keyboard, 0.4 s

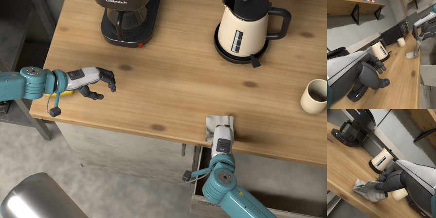R 131 1318 462, 9 91 40, 19 -41 89, 0, tips 14 39 126, 23 49 125, 5 49 126. L -198 1281 591, 43 90 -4, -77 35 -54, 26, tips 15 -26 124, 24 -67 126, 7 -67 125. Camera 2344, -2 92 38, 100 2 0

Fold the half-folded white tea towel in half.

R> a2 r55 s9 k15 q1 j3
